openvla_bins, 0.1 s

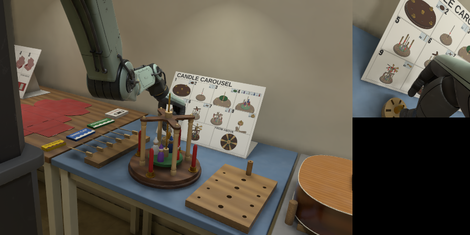R -27 31 1231, -4 93 36, 73 -22 64, 15, tips 19 32 149, 20 80 150, 8 52 89, -13 48 79. Base. Camera 527, 7 -94 -34

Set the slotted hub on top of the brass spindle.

128 129 128 128 128 128 33 128 128 128 128 128 128 128 128 128 128 128 128 128 128 128
